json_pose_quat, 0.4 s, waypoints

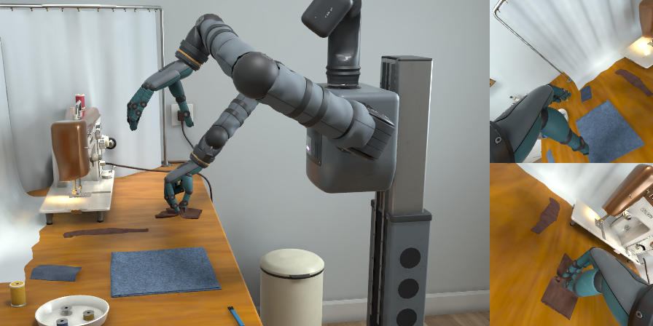R 398 -356 26, 0 1 -100, 98 -19 0, 0, tips 15 37 125, 25 50 126, 8 51 125, -9 41 57, -21 40 52. L 452 -2 322, 0 0 -100, -100 0 0, 96, tips 15 12 123, 21 -106 124, 4 -106 125, -13 -107 122, -28 -104 102. Camera 500 1366 545, -16 -96 -22, -99 16 0
{"right": {"position": [0.398, -0.356, 0.026], "rotation": [0.002, -0.771, -0.637, -0.002], "gripper": 0.000, "thumb": [0.015, 0.037, 0.125], "index": [0.025, 0.050, 0.126], "middle": [0.008, 0.051, 0.125], "ring": [-0.009, 0.041, 0.057], "little": [-0.021, 0.040, 0.052]}, "left": {"position": [0.452, -0.002, 0.322], "rotation": [0.001, 0.707, -0.707, -0.002], "gripper": 0.096, "thumb": [0.015, 0.012, 0.123], "index": [0.021, -0.106, 0.124], "middle": [0.004, -0.106, 0.125], "ring": [-0.013, -0.107, 0.122], "little": [-0.028, -0.104, 0.102]}}

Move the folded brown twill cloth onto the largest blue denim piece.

{"right": {"position": [0.398, -0.344, 0.076], "rotation": [-0.001, -0.769, -0.639, -0.002], "thumb": [0.018, 0.062, 0.115], "index": [0.021, 0.039, 0.121], "middle": [0.005, 0.041, 0.120], "little": [-0.021, 0.041, 0.051]}, "left": {"position": [0.450, -0.001, 0.323], "rotation": [0.000, 0.707, -0.707, -0.001]}}
